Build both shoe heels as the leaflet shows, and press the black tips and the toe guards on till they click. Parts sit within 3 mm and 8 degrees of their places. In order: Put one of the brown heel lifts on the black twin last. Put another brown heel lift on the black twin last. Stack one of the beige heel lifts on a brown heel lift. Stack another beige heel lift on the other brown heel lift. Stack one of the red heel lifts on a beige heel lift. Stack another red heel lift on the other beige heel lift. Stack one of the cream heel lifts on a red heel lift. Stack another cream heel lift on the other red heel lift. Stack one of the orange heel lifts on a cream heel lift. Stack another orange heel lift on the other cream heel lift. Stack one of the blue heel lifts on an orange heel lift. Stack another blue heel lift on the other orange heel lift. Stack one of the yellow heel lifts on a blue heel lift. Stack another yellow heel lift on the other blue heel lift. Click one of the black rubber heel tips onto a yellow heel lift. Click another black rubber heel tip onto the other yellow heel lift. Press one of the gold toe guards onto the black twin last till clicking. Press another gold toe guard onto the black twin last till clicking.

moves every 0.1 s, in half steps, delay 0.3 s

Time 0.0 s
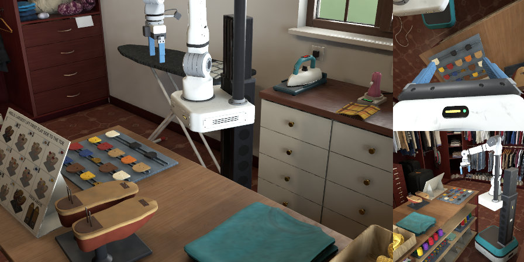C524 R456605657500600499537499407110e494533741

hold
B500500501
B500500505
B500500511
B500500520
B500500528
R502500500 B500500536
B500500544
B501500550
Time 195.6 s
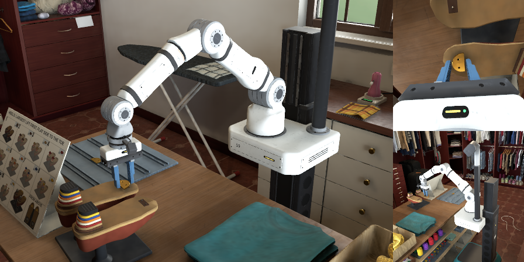C524 R439666530500600500418500442034e501570588

R500500502
R500502502
R500504502
R500506500
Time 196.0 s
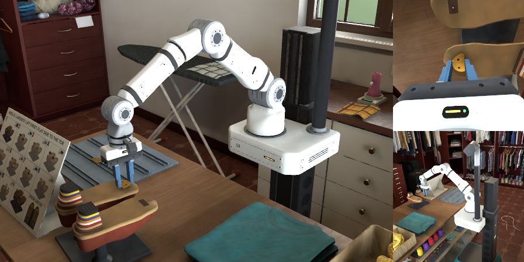C524 R439666531500600500418500442028e502570588

R500510500
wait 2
R500512500
R502508498
R502508498
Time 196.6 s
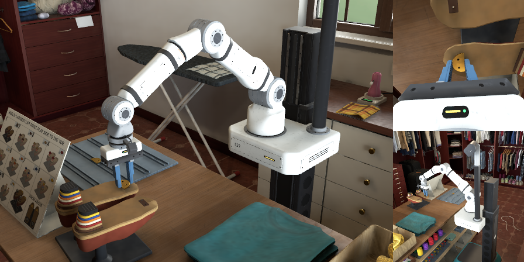C524 R439666531500600500418500442028e501570588

R502510498
hold
hold
R502504500
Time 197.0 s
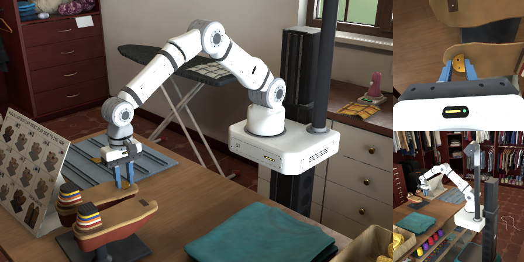C524 R439667531499600500418499442028e501570587

R502500500
R502498500
hold
hold
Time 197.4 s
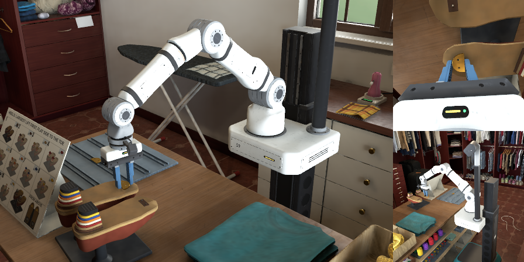C524 R439667531499600499418499442028e501570588

R502500500
hold
hold
R502500500500500498514
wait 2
R500500500
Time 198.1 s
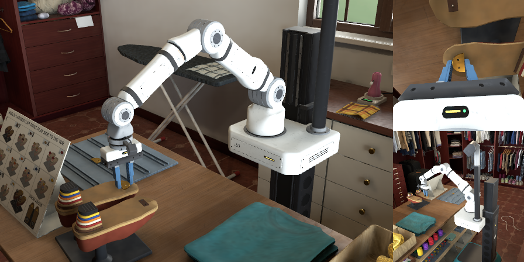C524 R439667531499600500418499442028e501570588

hold
hold
R498492504
R495474512
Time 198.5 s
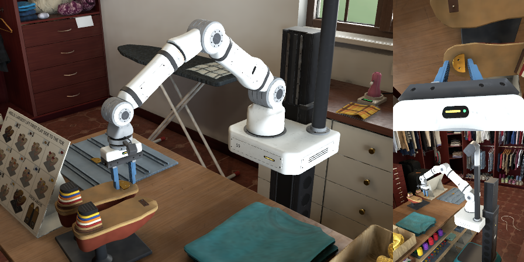C524 R439667531500600500418500442042e501570588

R482462537
R468462572
R454476601500498500500
R448494613
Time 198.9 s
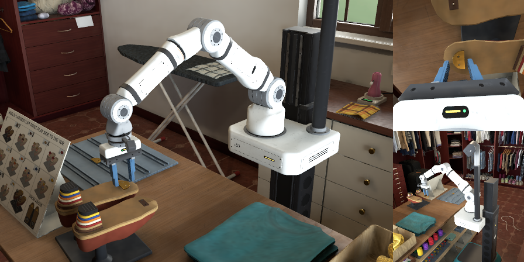C524 R438664532500600500418500442042e501569589

R447508617502496500500
R445516617502496500500
R447524617500494500500
R447530615
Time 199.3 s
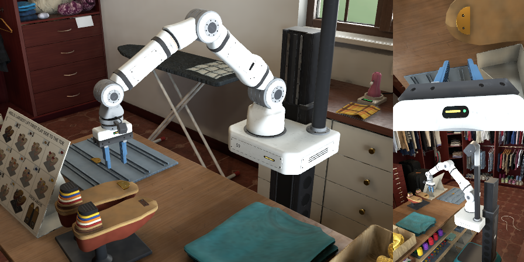C524 R429660553500600499419500441042e499564599

R447532615500496500500
R448534613502494500500
R448538613502494500500
R448542611500496500500
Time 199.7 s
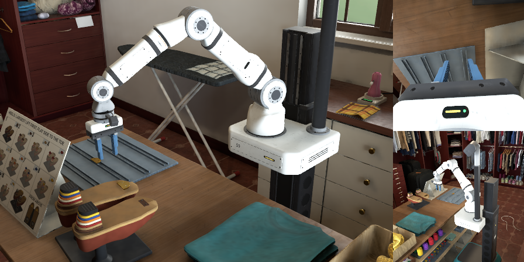C524 R417666577500600499421500439042e493564609

R448546611500496500500
R450550609500496502500
R452550605500496502500
R456550597500496500500
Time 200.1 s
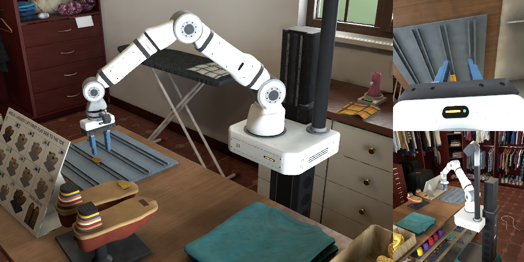C524 R406674601501600499423500436042e485569620

R465544580502496500500
R475534556
R486520529
R495510512
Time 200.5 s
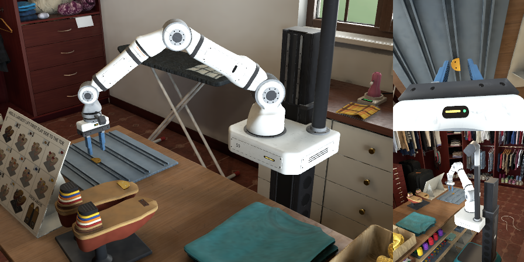C524 R396684622501600499425500433042e476577630

hold
hold
hold
hold
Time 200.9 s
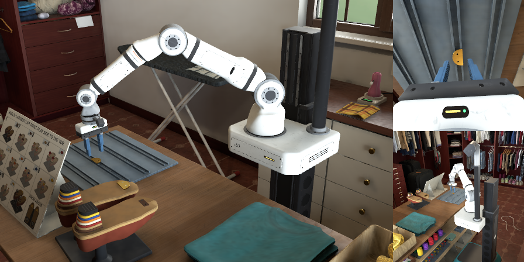C524 R394688628500600500426500433042e473582634

R502512500
R502526502
R502536502
R502534502
R502524502
R500516502
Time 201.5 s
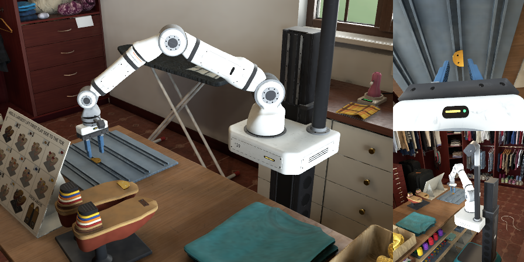C524 R394691628500600500426500433042e472583633

hold
hold
hold
R502500500498500500460
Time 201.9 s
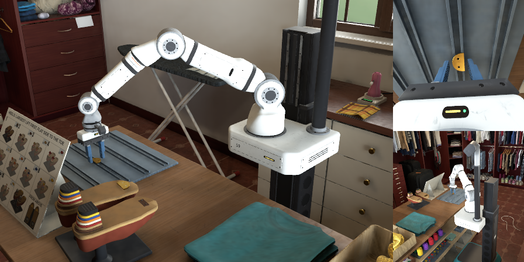C524 R394696628500600500426500433042e471586634

R500500500500500500460
R500500500500500500460
hold
hold
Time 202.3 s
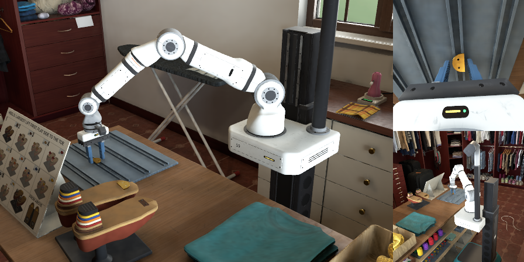C524 R394697628500600500426500433035e471586634

hold
R502496500
R502480496
R505456490
R516430469
R527414446
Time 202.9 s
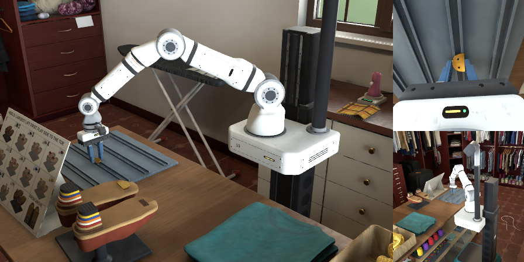C524 R394696628500600500426500433028e471586634

R538416426
R543426411500502500500
R548438403
R550446401500502500500
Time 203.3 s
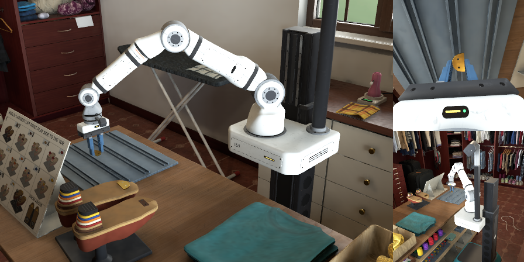C524 R397684622500600500426500433028e476577631

R552454399500504500500
R552458397
R554462393500504498500
R554466393
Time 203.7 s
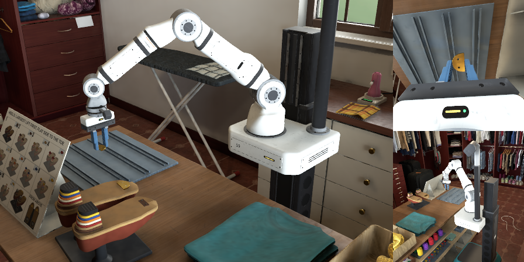C524 R407670602499600500425500434028e486567622

R554470393498504500500
R554472393498504500500
R556476391
R556480391500504500500
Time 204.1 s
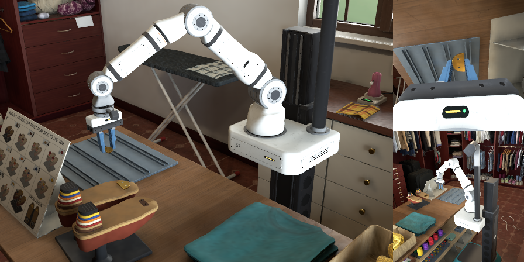C524 R418662580500600501423500436028e494562612

R556484391
R556484391500504500500
R556488389
R556492389498504500500
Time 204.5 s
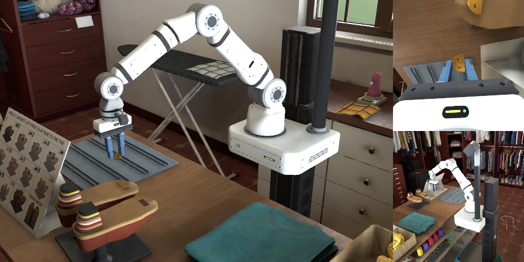C524 R430657558500600500422500438028e501560603

R556494391
R556498393
R552502397500502500500
R547506409
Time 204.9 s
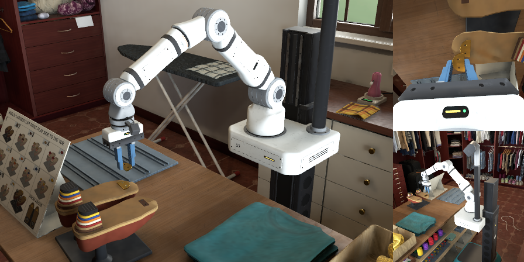C524 R441655535500600500420500440028e506563592

R534504432498502500500
R523504455498502500500
R513502477
hold
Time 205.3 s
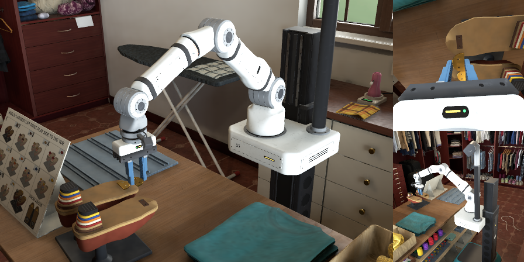C524 R452655513500600501419500441028e509569581

hold
hold
hold
R500510502
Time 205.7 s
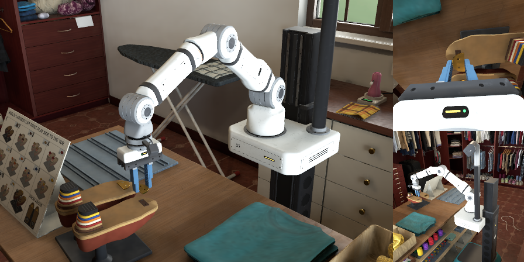C524 R455656507500600500419500442028e510572578

R498522504
R498532502500498500500
R500534500
R502532500
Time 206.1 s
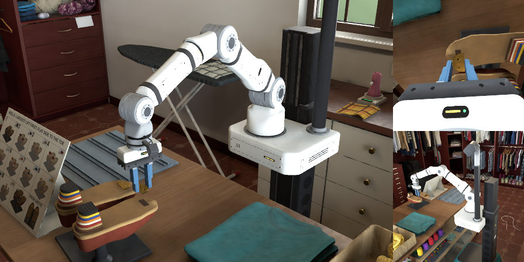C524 R455656507500600500419500442028e510572578

R500524500
R500516502
R500512502
R500510500
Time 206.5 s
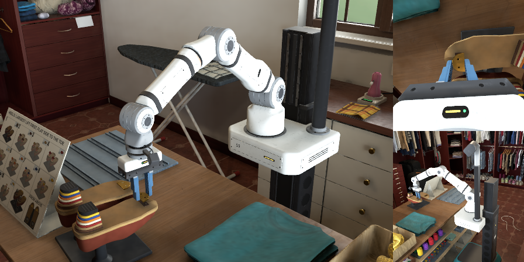C524 R455663508500600500419500441028e509574576

R500510500
R500510500
R500508502
hold
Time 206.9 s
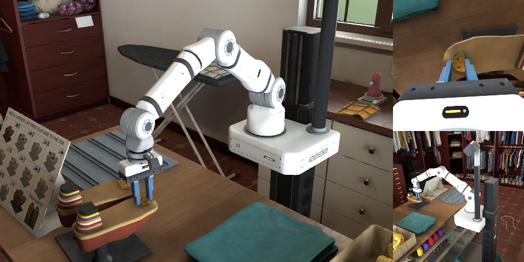C524 R455666508500600500419500441028e509575576

hold
R500502502
R500498502
hold
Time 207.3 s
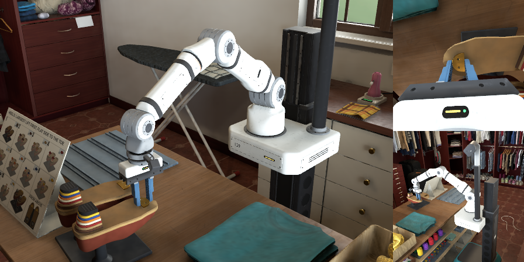C524 R455667507500600499419499441028e509575576

hold
hold
R500500502
hold
hold
R500500502502500500525
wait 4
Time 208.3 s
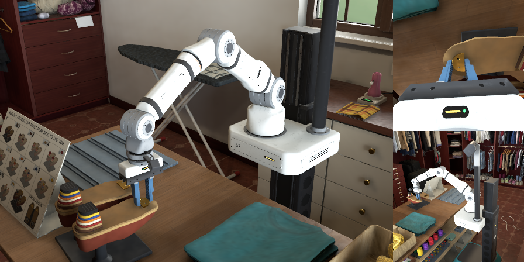C524 R455667507500600500419500441028e509575576

hold
hold
hold
R500490500
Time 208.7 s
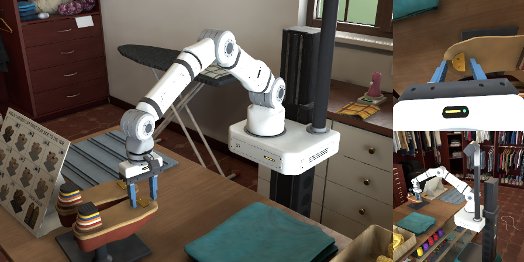C524 R455667508500600500419500441053e509575576

R500470500
R502440504
R509414510
R515404519
R522408529
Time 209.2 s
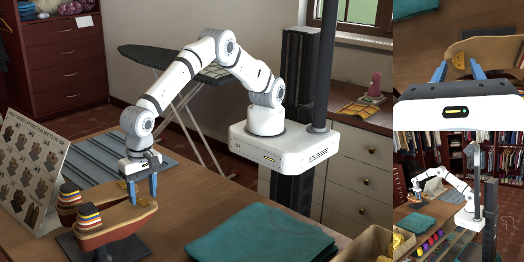C524 R455663508500600500419500441053e509575576

R524426533
R522450529
R515474519
R506490508
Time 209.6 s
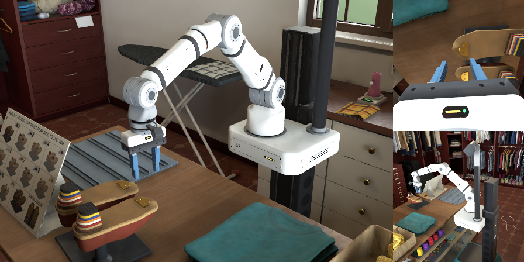C524 R459644512499600500419500441053e514565582

hold
hold
hold
hold
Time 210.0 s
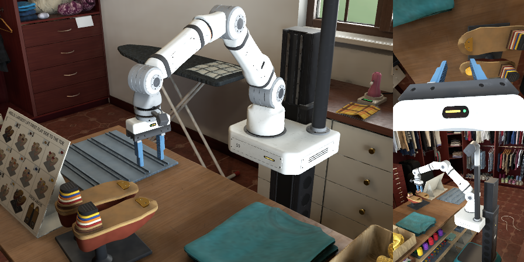C524 R461639516500600500419500441053e517560586

hold
hold
hold
hold
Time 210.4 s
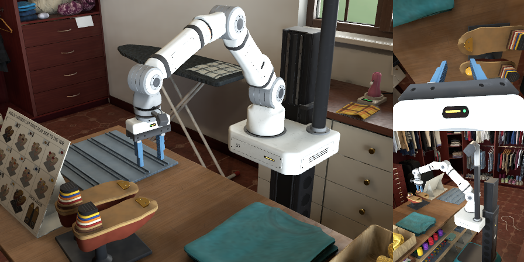C524 R461639515500600500419500441053e517560586

hold
hold
hold
hold
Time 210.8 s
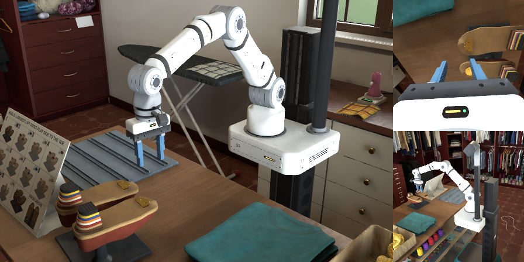C524 R461640515500600500419500441053e517560586

done
